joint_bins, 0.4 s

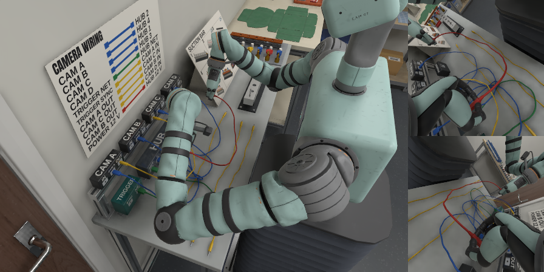R joints 29 34 -5 116 124 -140 1, 400 -207 175, 15 -15 -98, -7 98 -16, 0, tips 16 30 90, 16 47 90, 6 38 53. L joints 53 30 -42 115 114 -138 43, 375 88 173, 3 47 -88, -12 88 46, 0, tips 15 -30 89, 16 -47 91, 6 -38 53. Torso joints 330. Base. Camera 122 586 829, 25 -65 -72, -93 -36 0

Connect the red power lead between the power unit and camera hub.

131 127 123 130 126 129 134 0 128 128 128 128 128 128 128 128 128 123 132 132 132 128 129 125 1 128 128 128 128 128 128 128 128 128 128 128 69 116
